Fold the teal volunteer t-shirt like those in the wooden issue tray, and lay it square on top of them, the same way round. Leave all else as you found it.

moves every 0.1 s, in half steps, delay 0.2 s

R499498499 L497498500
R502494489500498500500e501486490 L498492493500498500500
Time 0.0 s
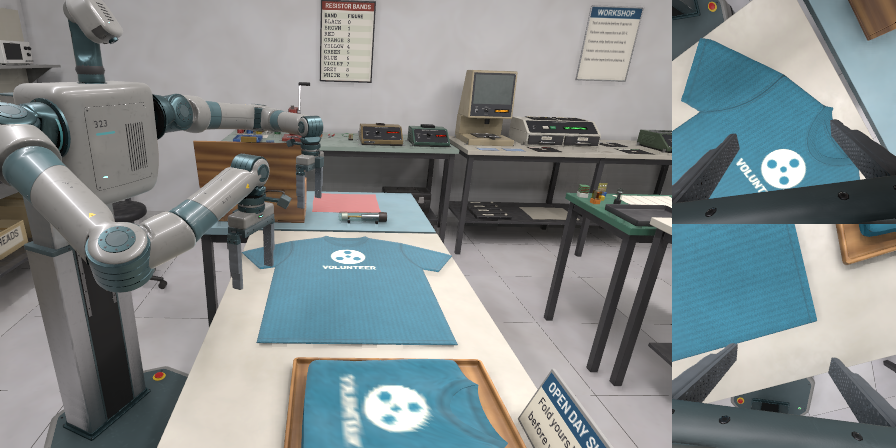C520 R452625493500600500461500408128e405582426 L479618622500600500539500592128e422552686

R509486473500496497500e500462476 L501480484500496497500
R517478455498494496500e498436458 L503470473500494497500
R522472444500492494500e497416448 L506460464498492496500
R527468435500492494500e494408445 L507456457498492496500
R531464428500490494500e487418447 L510450454500490494500e544542462
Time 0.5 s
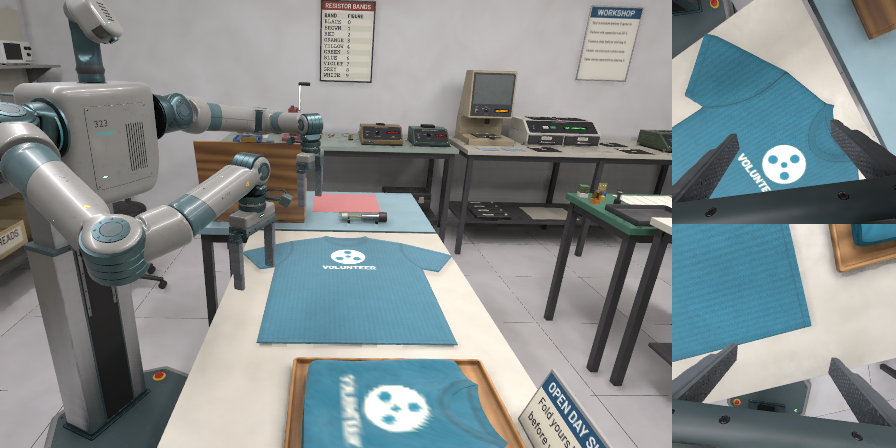C520 R454623488501600499463500407128e405577422 L480615620501600500537500593128e424555685

R537460419500488494500 L511450447498490496500e552526458
R546460418498488496500 L521452445498488496500e556510460
R553458416498486496500 L525450444497488497500e562502454
R552454412498486493500 L523444443498486496500e563492452
R546448403498486493500 L516434439497486494500e563482449
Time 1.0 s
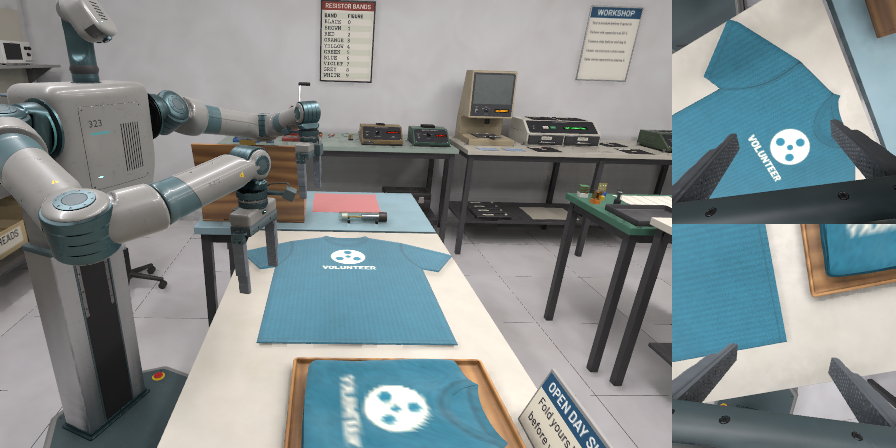C520 R460616472505600499471501404128e402562411 L481604609505600500529499596128e432561678

R539446397498486490500 L509426435498484493500e563474449
R540446392498486490500 L509424429498486493500e565468448
R545448392498486490500 L513426430498486493500e563460447
R548450395497486492500 L517430431498486493500e561456442
R548450398497486492500 L517432434498484493500e556450446
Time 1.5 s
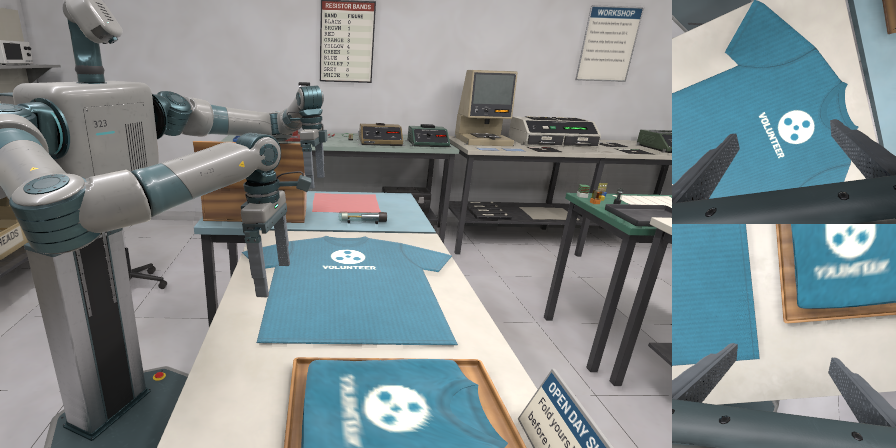C520 R471606452510599499481501402128e396554404 L485591597509600499519499598128e445558669

R543450401497486492500 L513432439498484493500e550444449
R539450405497486492500 L511432442498486493500e545438452
R538454409498486493500 L509436443498488496500e541438453
R536458414498488493500 L511440444498488496500e538444453
R535460418498490493500e506484503 L511446450498488496500e532446456
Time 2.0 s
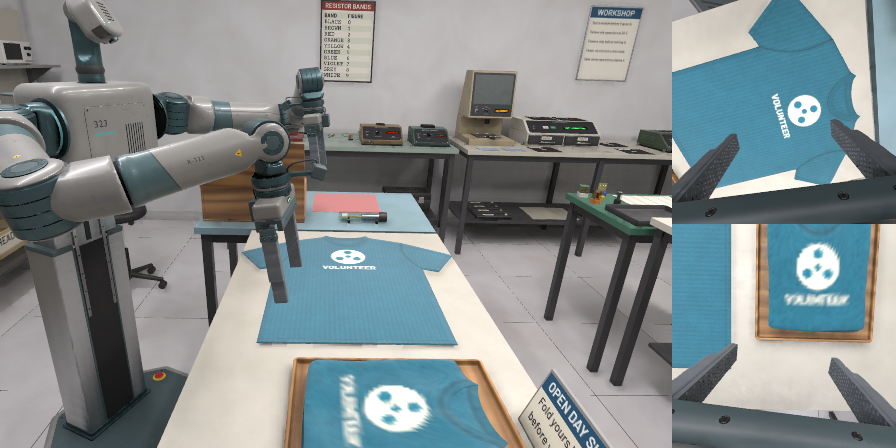C520 R481596431515599500492501400128e393547400 L489577584514599500508499600128e456547658

R531464425498490493500e506480503 L510450454498490496500e527448459
R527466435498492493500e507480504 L508456459498490496500e521450465
R523470443498492493500 L506458464498492496500e516452471
R517478458 L503470473498494496500e510458477
L501482484
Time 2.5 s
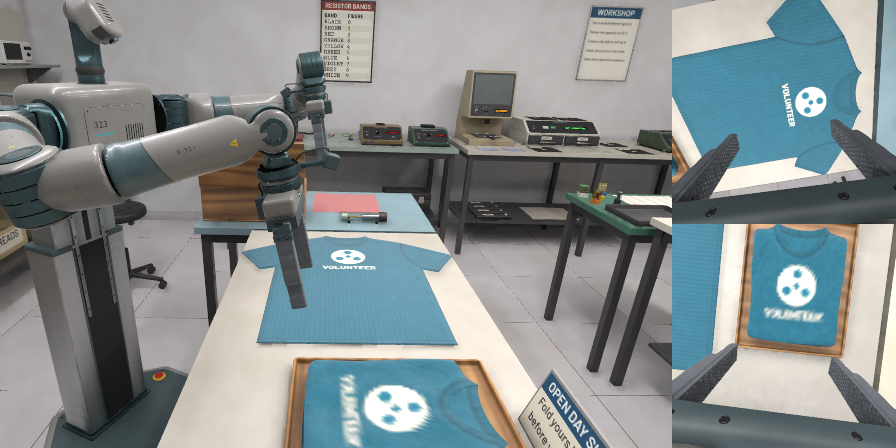C520 R488589415519598501499501400128e393542400 L492567574516599500500500600128e462535650

R503492491499498499500
L499496499
R497498500
hold
hold
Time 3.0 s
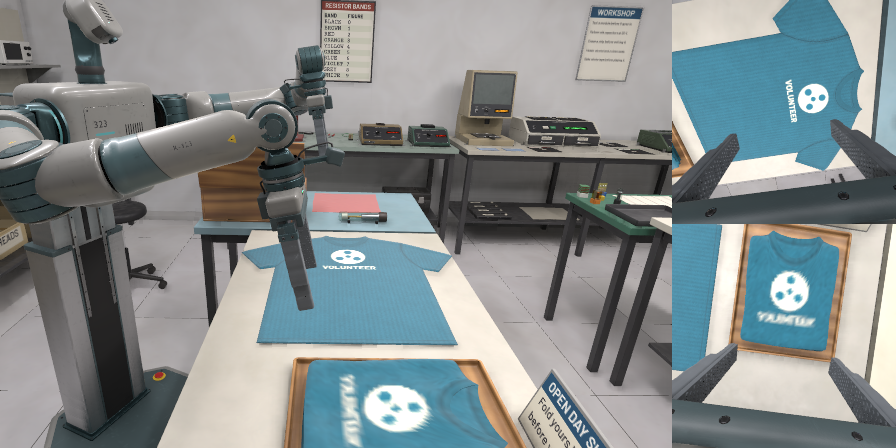C520 R490587411521598501502500400128e394540400 L493564571517598500498500600128e463530648

hold
R496498499 L496496499
R494496500
L493496499
hold
R496498499 L496498499
hold
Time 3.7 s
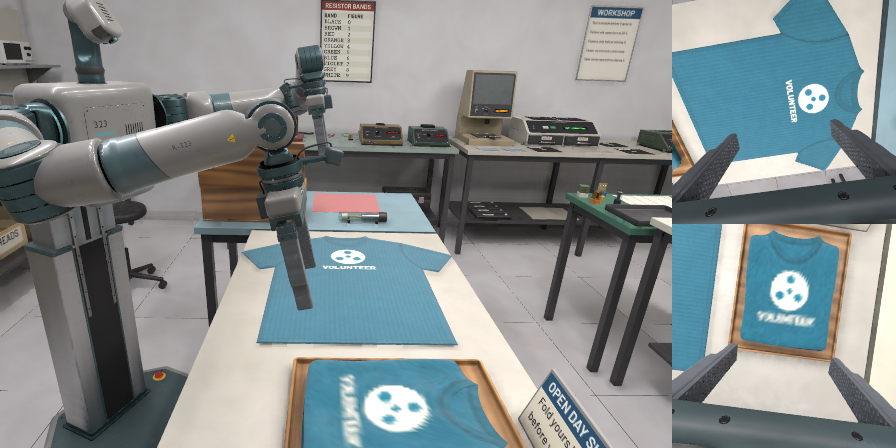C520 R490586411521598501502500400128e393540400 L492564571517598500499500600128e463530648

hold
L497498500 B500499501
B503495510
B507487525
B512479540
B517472552
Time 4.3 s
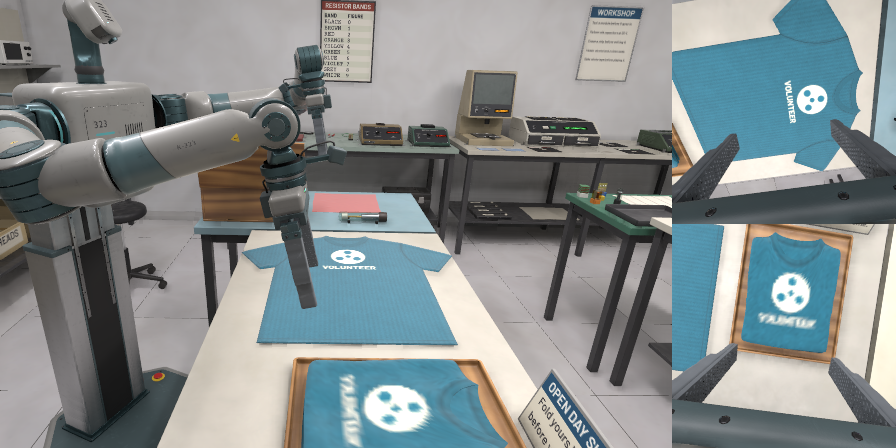C520 R493586413521598501504500400128e395541399 L492564573517598500496500600128e462530648

B520467561
B521464567
B522464568
B521466565
B518470558
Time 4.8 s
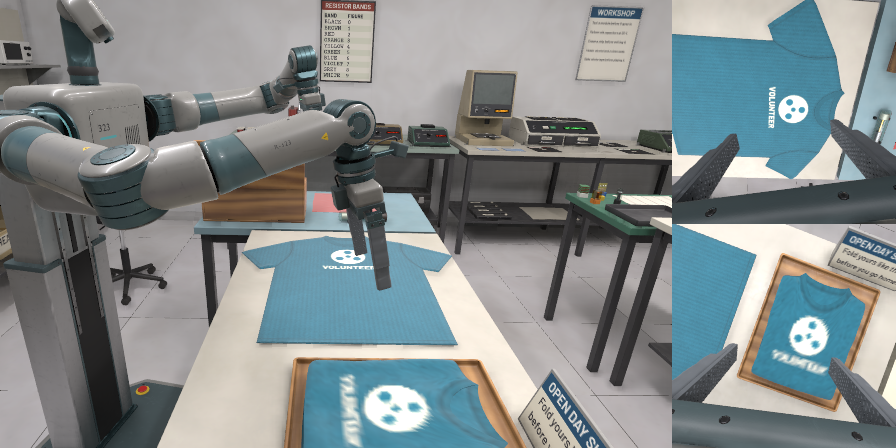C520 R521587432520598506525500403128e426541398 L486564588517598504475500597128e441530654

B514476547
B510484532
B505492516
hold
hold
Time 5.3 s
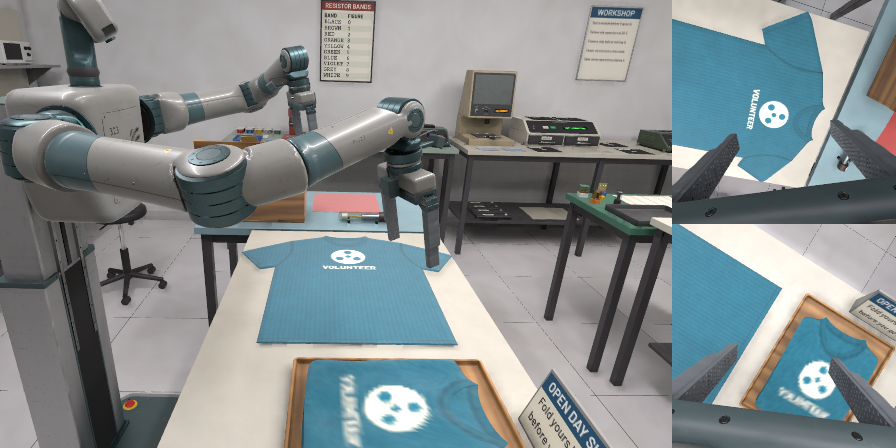C520 R541587451519598509542500409128e456540402 L478564599516598507458500591128e421530657

hold
hold
hold
hold
hold
